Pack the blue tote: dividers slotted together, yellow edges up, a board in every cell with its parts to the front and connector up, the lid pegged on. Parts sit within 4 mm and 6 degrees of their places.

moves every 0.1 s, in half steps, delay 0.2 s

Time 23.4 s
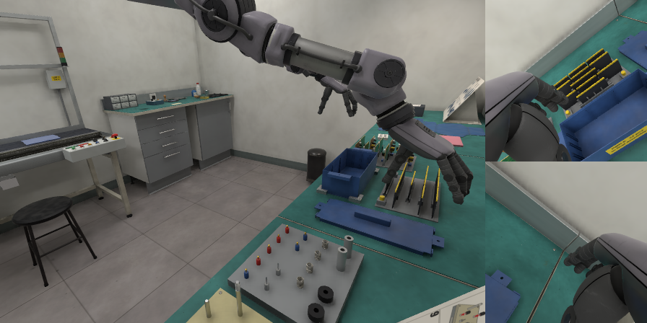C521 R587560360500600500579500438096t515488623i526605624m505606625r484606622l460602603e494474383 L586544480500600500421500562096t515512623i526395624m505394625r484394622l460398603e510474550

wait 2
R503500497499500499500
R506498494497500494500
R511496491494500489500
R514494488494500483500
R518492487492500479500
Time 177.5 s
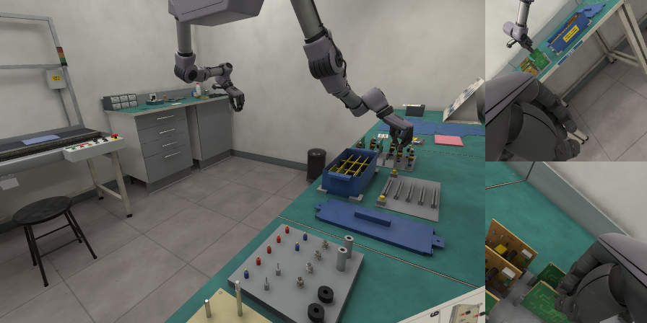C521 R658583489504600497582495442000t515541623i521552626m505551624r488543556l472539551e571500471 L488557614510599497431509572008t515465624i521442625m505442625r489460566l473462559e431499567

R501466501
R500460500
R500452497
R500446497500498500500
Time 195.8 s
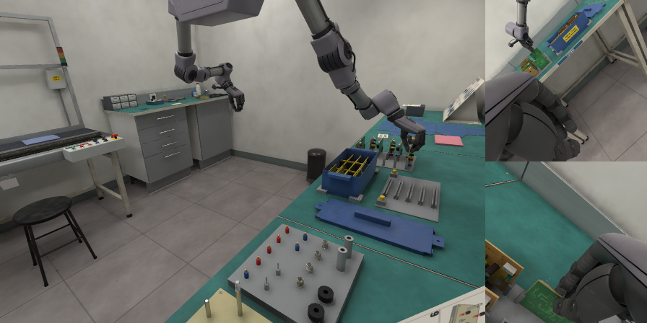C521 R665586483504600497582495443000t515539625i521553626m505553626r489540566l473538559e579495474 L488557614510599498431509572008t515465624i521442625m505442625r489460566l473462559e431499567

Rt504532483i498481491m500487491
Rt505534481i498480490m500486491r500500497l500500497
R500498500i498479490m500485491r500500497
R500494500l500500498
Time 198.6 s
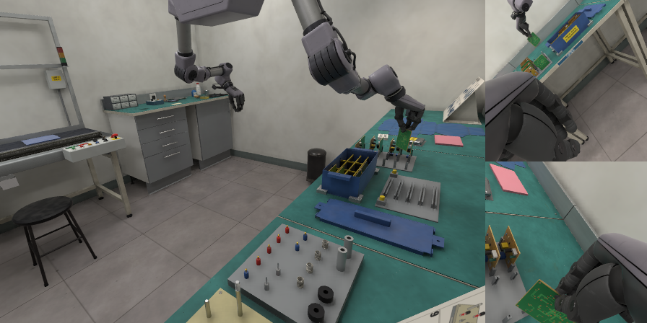C521 R650562474506600500600494502000t514541623i521552626m505551624r488543555l472540551e558500424 L489557614510599497431509572008t515465624i521442625m505442625r489460566l473462559e431499567

R470498482500464500500
R470500482500464500500
R470500482500464500500
R468500481501464501500
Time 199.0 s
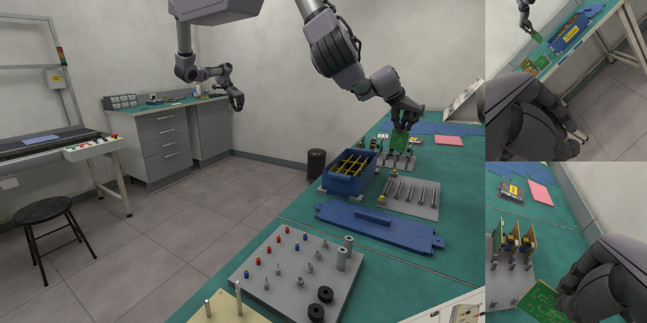C521 R643562470506600502596494527000t514541623i521552626m505551624r488543555l472540551e557494411 L488557614510599497431509572008t515465624i521442625m505442625r489460566l473462559e431499567

R468500481501464501500
R471500481501464499500
R470500479501464499500
R470500479501464501500
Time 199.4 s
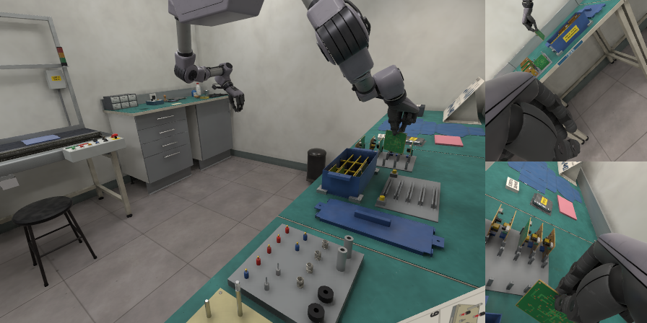C521 R637562466505600503586494551000t514541623i521552626m505551624r488543555l472540551e557486401 L488557614510599497431509572008t515465624i521442625m505442625r489460566l473462559e431499567

R470500479501464501500
R470500479500464500500t507533482i498478489m500486492
R468500481500464500500
R468500481501464501500
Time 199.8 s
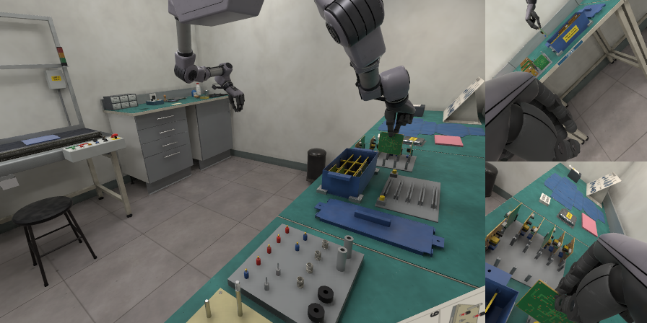C521 R631562462505600505570493571000t514541623i521552626m505551624r488543555l472540551e560477393 L488557614510599497431509572008t515465624i521442625m505442625r489460566l473462559e431499567

R471500481501464501500
R470500482501464501500
R470500482500464500500
R471502484500468500500
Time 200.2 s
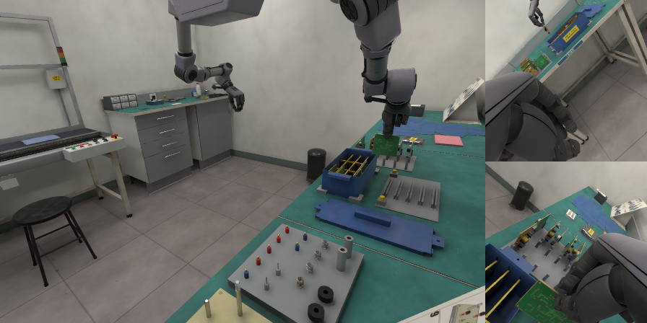C521 R624563458504600507550492586000t515541624i521552626m505551624r488543555l472540551e565468389 L488557614510599497431509572008t515465624i521442625m505442625r489460566l473462559e431499567

R474502484500472503500
R474500484500472503500
R476498485499470501500
R471498486500466503500
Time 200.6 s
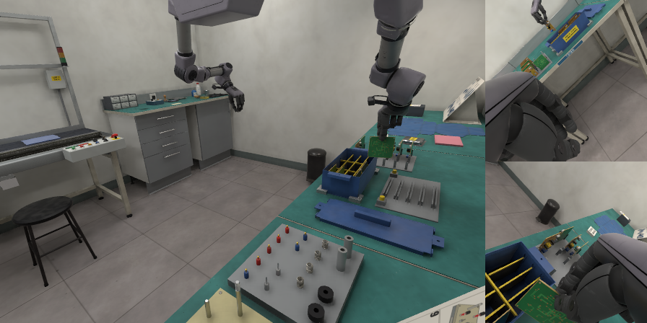C521 R618563455502600508529492595000t515541624i521552626m505551624r488543555l472540551e575457388 L488557614510599497431509572008t515465624i521442625m505442625r489460566l473462559e431499567

R470500485503464503500
R471500484503462503500
R470500482501462501500
R470500482501464501500
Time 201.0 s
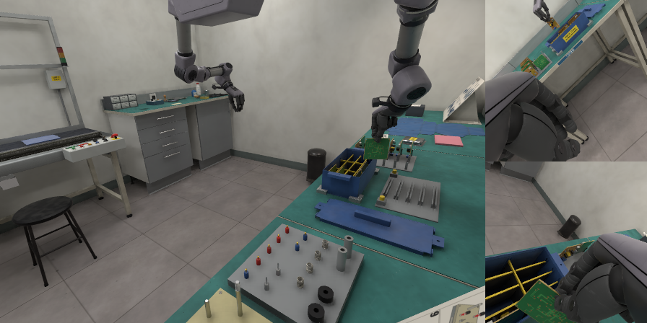C521 R613563452500600509507491599000t515541624i521552626m505551624r488543555l472540551e582450390 L488557614510599497431509572008t515465624i521442625m505442625r489460566l473462559e431499567

R470500479501464501500
R471502481501464501500
R470502482501464501500
R470502482500464500500
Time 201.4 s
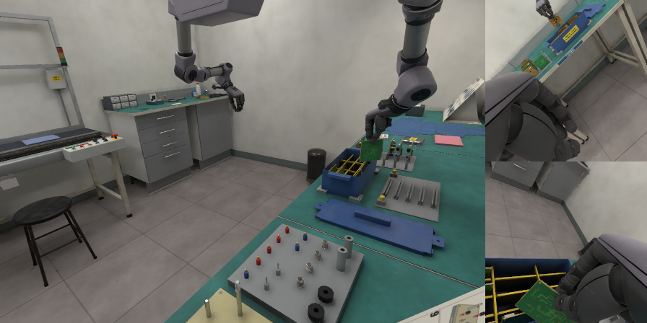C521 R606563448498599510481490598000t515541624i521552626m505551624r488543555l472540551e583450390 L489557614510599497431509572008t515465624i521442625m505442625r489460566l473462559e431499567

R468502481500464500500
R468502481501464501500
R468502481501464501500
R468502481500462500500
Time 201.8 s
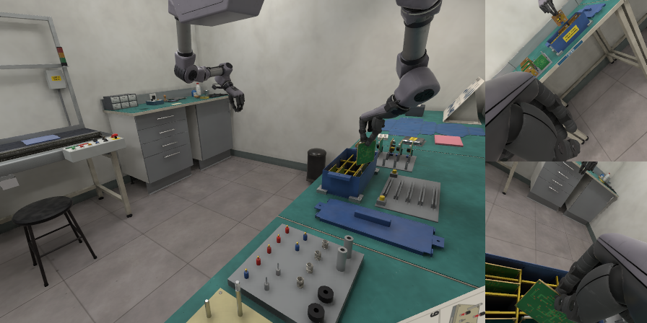C521 R600564444495599510457489590000t515541624i521552626m505551624r488543555l472540551e581452390 L488557614510599498431509572008t515465624i521442625m505442625r489460566l473462559e431499567

R468504481500464500500
R469504484501464501500
R469502484501466501500
R473498485500468500500
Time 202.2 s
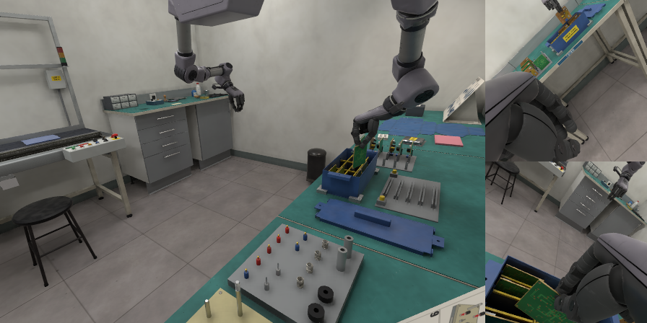C521 R593564440493599509435489575000t515541624i521552626m505551624r488543555l472540551e580454390 L488557614510599498431509572008t515465624i521442625m505442625r489460566l473462559e431499567

R480498489500476500500
R487498493500484500500
R494500497
hold
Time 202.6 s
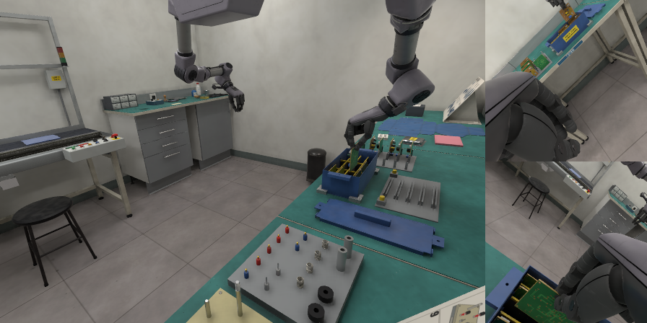C521 R588564437491599508420488559000t515541624i521552626m505551624r488543555l472540551e578455389 L488557614510599497431509572008t515465624i521442625m505442625r489460566l473462559e431499567

hold
hold
R499502499499500501500
R499504499
R500510497497502503500i498477489m500487493
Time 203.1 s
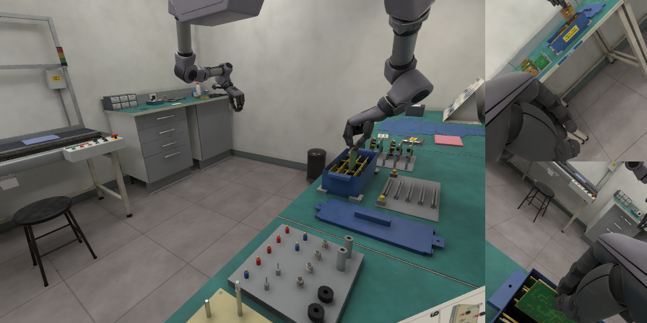C521 R587564437490599508419488557000t515541624i521552626m505551624r488543555l472540551e578456389 L488557614510599498431509572008t515465624i521442625m505442625r489460566l473462559e431499567

R500516497
R500524500
R500528500
R500528500
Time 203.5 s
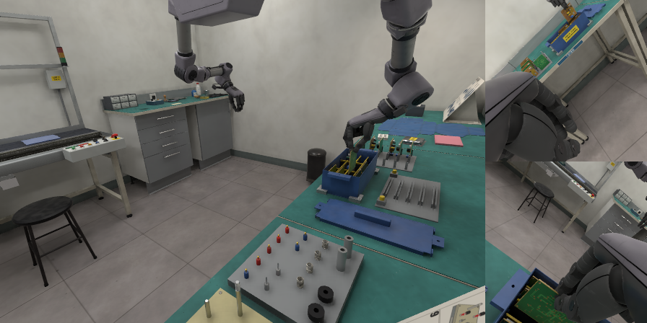C521 R587566436489599506419487558000t515541624i521552626m505551625r488543555l472540551e575459390 L489557614510599498431509572008t515465624i521442625m505442625r489460566l473462559e431499567

R500528500
R500530500
R500530500500500500500
R500528500
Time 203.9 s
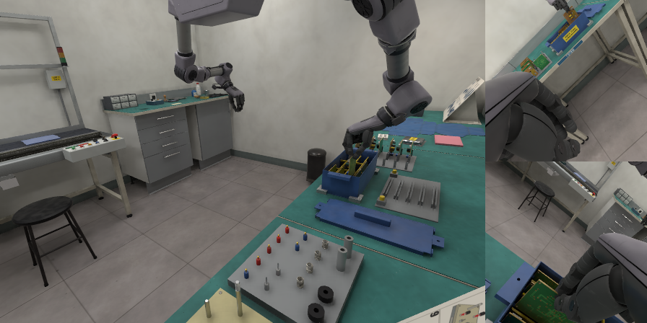C521 R587572436489599506419487558000t515541624i521551626m505551625r488543555l472540551e570468392 L489557614510599498431509572008t515465624i521442625m505442625r489460566l473462559e431499567

R500524503
R501518501
R500512500
hold
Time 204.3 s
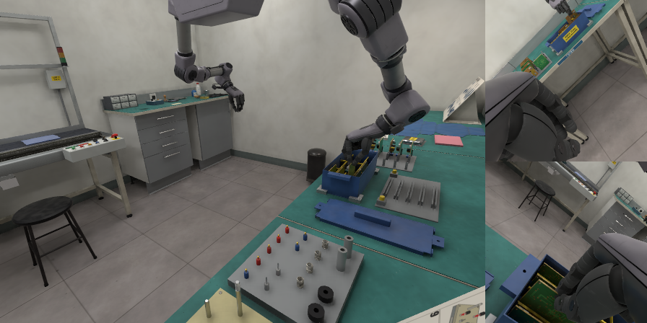C521 R587578437489599507419487558000t515541624i521551626m505551625r488543555l472540551e567475395 L488557614510599498431509572008t515465624i521442625m505442625r489460566l473462559e431499567

R500502500
hold
hold
R500502500
R500504500
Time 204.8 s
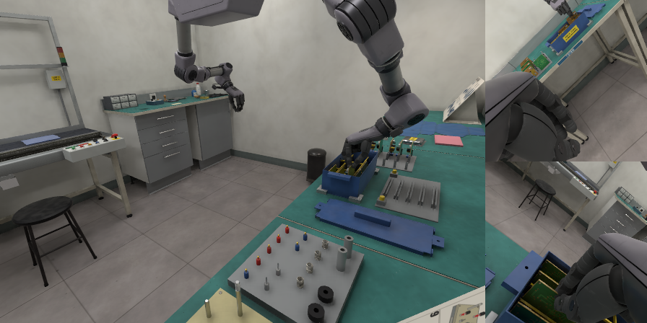C521 R587580437489599506419487558000t515541624i521551626m505551625r488543555l472540551e566477396 L488557614510599498431509572008t515465624i521442625m505442625r489460566l473462559e431499567

R497508500
R497512500
R497514500
R499514501
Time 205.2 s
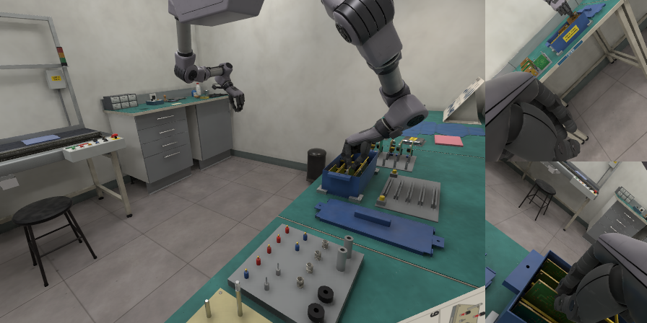C521 R586581437489599506419487558000t515541624i521551626m505551625r488543555l472540551e565478397 L488557614510599498431509572008t515465624i521442625m505442625r489460566l473462559e431499567

R499514499
R500516500
R500514500
R500512500
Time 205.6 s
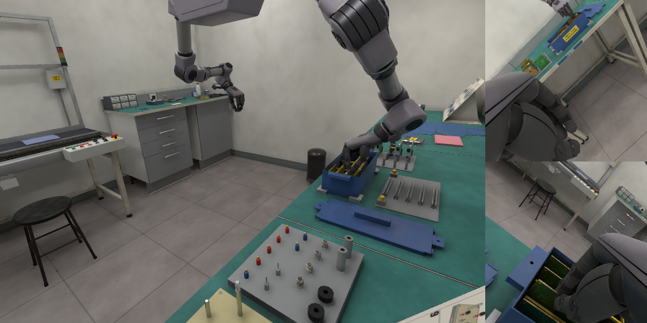C521 R586584437489599506419487558000t515541624i521551626m505551625r488543555l472540551e564481399 L488557614510599498431509572008t515465624i521442625m505442625r489460566l473462559e431499567

R499508499
R500506500
hold
hold
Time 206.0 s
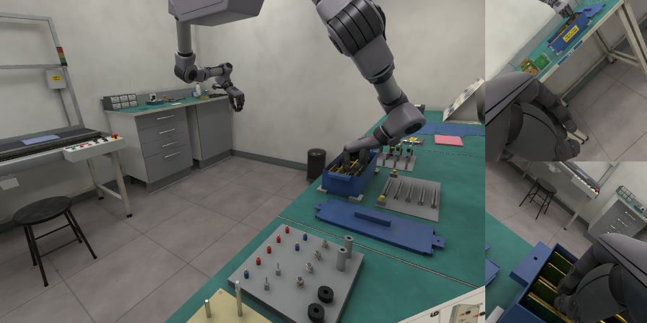C521 R586586437489599507419487558000t515541624i521551626m505551625r488543555l472540551e563483401 L488557614510599498431509572008t515465624i521442625m505442625r489460566l473462559e431499567

hold
Rt503517493i499488495m500493497
Rt500499500i500499500m500499500
Ri500501500m500501500
hold
Rt500500499i500503501m500501500
Ri500503500m500502500
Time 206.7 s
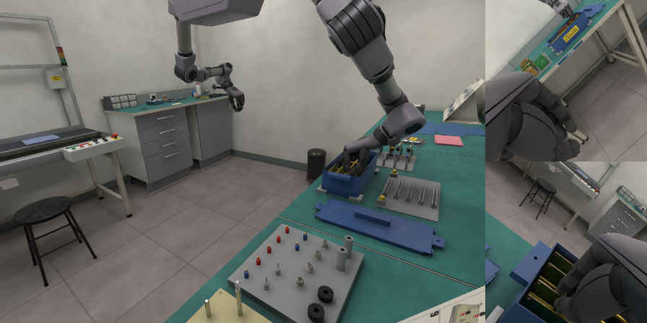C521 R586586436489599506419487558000t515539624i521552626m505552625r488543555l472540551e563483401 L489557614510599497431509572008t515465624i521442625m505442625r489460566l473462559e431499567

Rt500497500i501506500m500504500
Rt500497500i501508500
Rt500497500i501508499m500503500
Rt500499500i500502500
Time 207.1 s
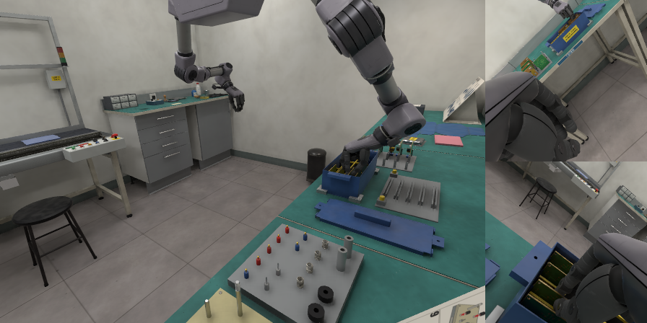C521 R586586437489599506419487558001t515538623i521554627m505554625r488543555l472540551e563483401 L488557614510599498431509572008t515465624i521442625m505442625r489460566l473462559e431499567

Ri500498500
hold
hold
R500492500
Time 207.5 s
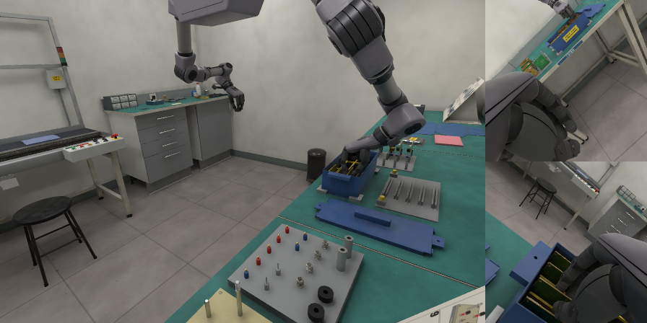C521 R586586437489599506419487558008t515535624i521559626m505557625r488543555l472540551e563483401 L488557614510599498431509572008t515465624i521442625m505442625r489460566l473462559e431499567

R500484500
R499472499i500502499r500499504l500499503
R499466499m500501500r500499505l500499504
R503466503500504500500r500499505l500499504
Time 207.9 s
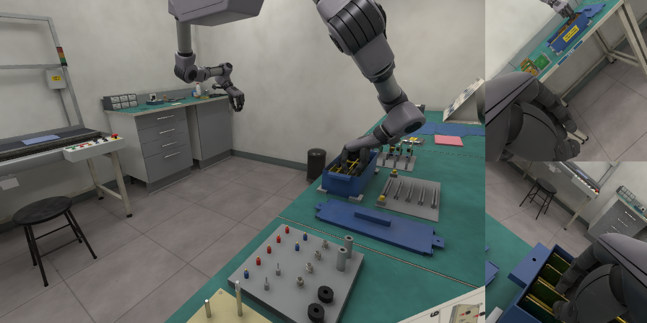C521 R586585437489599506419487558007t515535624i521557626m505557625r488543555l472540551e563482400 L488557614510599497431509572008t515465624i521442625m505442625r489460566l473462559e431499567

R506472508500512500500r500499506l500499505
R510482518500522500500r500499505l500499504
R515492525500530500500t500500501i500499500r500499504l500499504
R516498529500534500500r500499502
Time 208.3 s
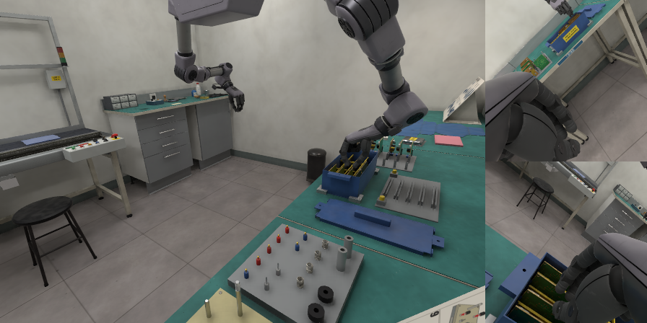C521 R587578437489599506421488561008t515535624i522559625m505558625r488541561l473539555e566475395 L489557614510599497431509572008t515465624i521442625m505442625r489460566l473462559e431499567

R515500531500536500500t500499500i500500501m500501500r500500502
R515500531499536499500i500501500r500500501
R515498531499536499500t500499500
R515498531499536499500
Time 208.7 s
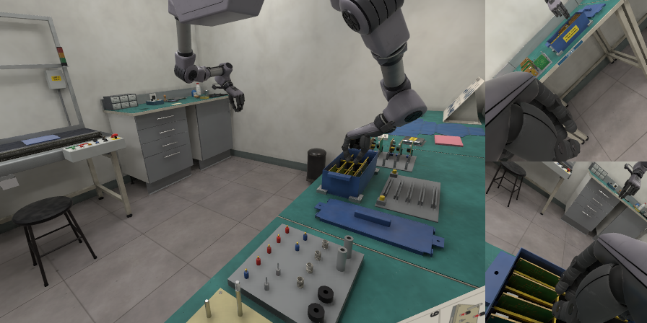C521 R590577443491599508438488577008t515535624i521559625m505558625r489540566l473538559e567473393 L488557614510599497431509572008t515465624i521442625m505442625r489460566l473462559e431499567

R515498531500536500500
R515498531500536500500
R515500531499536499500m500501500
R515500531499536499500
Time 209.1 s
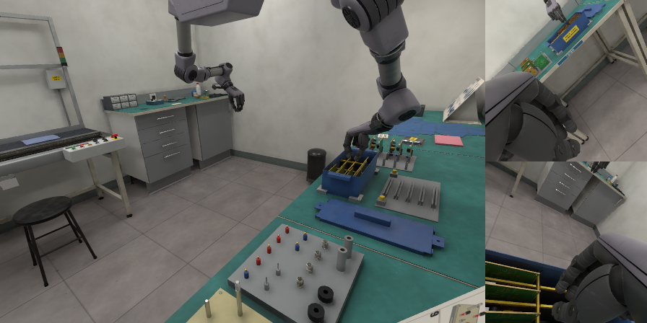C521 R593577449493599509459489591010t515534624i522560625m505559625r489540566l473538559e566471392 L488557614510599497431509572008t515465624i521442625m505442625r489460566l473462559e431499567

R513500532499536499500
R513500532499536499500
R513500532499536499500t500499500i500501500
R515500531500536497500
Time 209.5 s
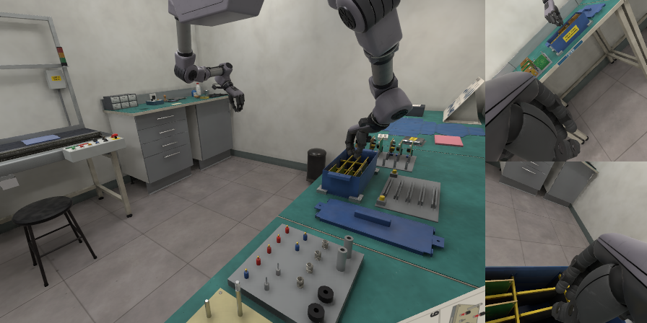C521 R596577456496600509483491598011t515534624i522560625m505560625r489540566l473538559e564472391 L488557614510599498431509572008t515465624i521442625m505442625r489460566l473462559e431499567

R513500529500536497500
R515500531499536499500
R516500532499536499500m500501500
R518498534499536499500
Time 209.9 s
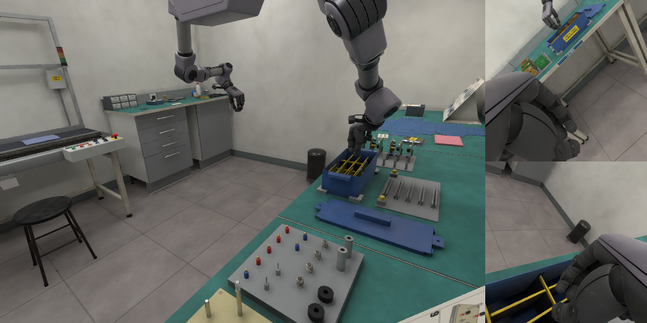C521 R599577462499600509509491599012t515533624i522561625m505560625r489540566l473538559e557476392 L489557614510599498431509572008t515465624i521442625m505442625r489460566l473462559e431499567

R515498531499536499500
R515500531497538497500
R515500531497538497500
R516500532499536499500
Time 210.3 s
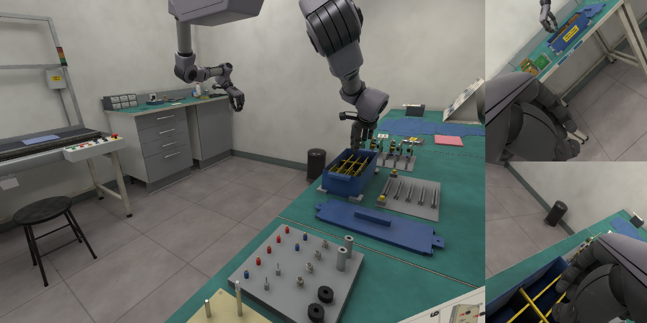C521 R603576469501600508534492594013t515533624i522561625m505561625r489540566l473538559e548484395 L488557614510599498431509572008t515465624i521442625m505442625r489460566l473462559e431499567

R518502531499536499500
R518500531499536499500
R515500534499538499500
R515500534499538499500
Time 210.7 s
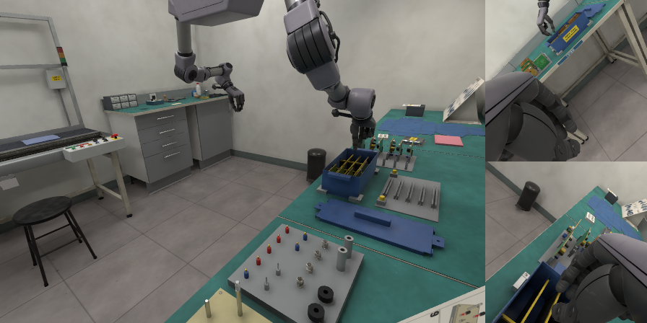C521 R606576475503600506557493582013t515533624i522561625m505561625r489540566l473538559e539492403 L489557614510599498431509572008t515465624i521442625m505442625r489460566l473462559e431499567

R515502534499536499500
R515502531499534499500
R516502529500536500500
R516500532500538500500
